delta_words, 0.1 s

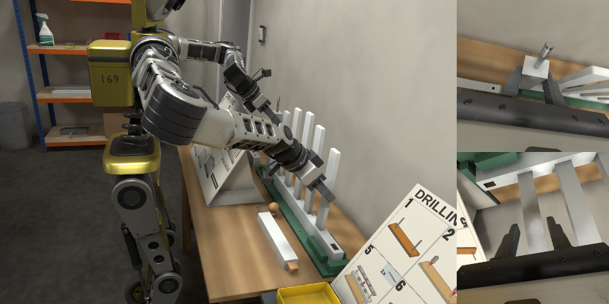R 264 418 711, 69 71 16, -23 0 97, 48. L 177 355 1081, 69 71 15, 22 0 -98, 36. Base. Camera 588, 2 41 91, 100 -5 0

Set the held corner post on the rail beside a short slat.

R right 0 tipaway 0 L left 1 down 1 away 1 tipaway 0 close 5 B500500500
